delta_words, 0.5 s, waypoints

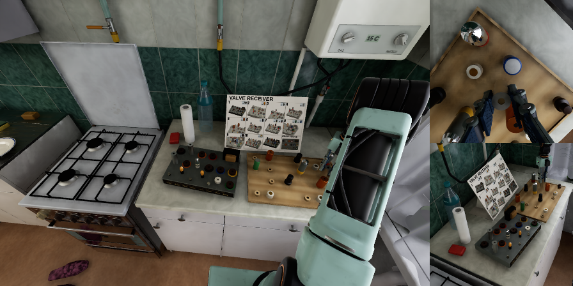R 512 628 488, 0 100 0, 75 0 -67, 26. Base. Camera 712, 0 69 72, 100 0 0

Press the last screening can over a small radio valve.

R left 65 up 91 away 4 ccw 5 close 8 B500500500
